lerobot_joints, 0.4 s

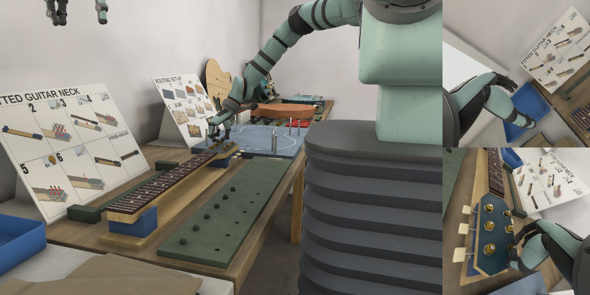R joints 74 66 -121 74 -1 26 73, 488 -365 48, 0 1 -100, 67 74 0, 3, tips 14 27 90, 17 48 91, 6 37 59. L joints 77 76 -54 110 101 -94 82, 501 254 389, 0 0 -100, -100 0 0, 70, tips 12 2 105, 18 -80 105, 3 -81 105. Torso joints 386. Base. Camera 77 774 329, 32 -92 -24, -94 -33 0
{"right_j1.pos": 73.9, "right_j2.pos": 65.6, "right_j3.pos": -121.0, "right_j4.pos": 74.3, "right_j5.pos": -1.0, "right_j6.pos": 25.9, "right_j7.pos": 72.8, "right_grip.pos": 4, "right_thumb_x.pos": 14.0, "right_thumb_y.pos": 26.7, "right_thumb_z.pos": 89.9, "right_index_x.pos": 17.3, "right_index_y.pos": 47.6, "right_index_z.pos": 91.1, "right_middle_x.pos": 5.6, "right_middle_y.pos": 36.9, "right_middle_z.pos": 59.1, "left_j1.pos": 77.4, "left_j2.pos": 75.5, "left_j3.pos": -54.2, "left_j4.pos": 110.2, "left_j5.pos": 101.2, "left_j6.pos": -94.2, "left_j7.pos": 81.9, "left_grip.pos": 87, "left_thumb_x.pos": 12.2, "left_thumb_y.pos": 2.0, "left_thumb_z.pos": 104.7, "left_index_x.pos": 17.5, "left_index_y.pos": -80.2, "left_index_z.pos": 105.3, "left_middle_x.pos": 3.4, "left_middle_y.pos": -80.6, "left_middle_z.pos": 105.4, "t1.pos": 385.6, "forward.pos": 0.0, "left.pos": 0.0, "turn_left.pos": 0.0}

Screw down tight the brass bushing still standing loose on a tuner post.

{"right_j1.pos": 73.8, "right_j2.pos": 65.5, "right_j3.pos": -121.0, "right_j4.pos": 74.1, "right_j5.pos": -1.0, "right_j6.pos": 26.0, "right_j7.pos": 72.8, "right_grip.pos": 0, "right_thumb_x.pos": 16.5, "right_thumb_y.pos": 41.6, "right_thumb_z.pos": 82.9, "right_index_x.pos": 18.2, "right_index_y.pos": 34.0, "right_index_z.pos": 83.0, "right_middle_x.pos": 5.6, "right_middle_y.pos": 36.9, "right_middle_z.pos": 56.4, "left_j1.pos": 77.4, "left_j2.pos": 75.4, "left_j3.pos": -54.3, "left_j4.pos": 110.0, "left_j5.pos": 101.2, "left_j6.pos": -94.2, "left_j7.pos": 81.8, "left_grip.pos": 87, "left_thumb_x.pos": 12.3, "left_thumb_y.pos": 2.0, "left_thumb_z.pos": 104.8, "left_index_x.pos": 17.5, "left_index_y.pos": -80.3, "left_index_z.pos": 105.3, "left_middle_x.pos": 3.4, "left_middle_y.pos": -80.8, "left_middle_z.pos": 105.4, "t1.pos": 385.6, "forward.pos": 0.0, "left.pos": 0.0, "turn_left.pos": 0.0}
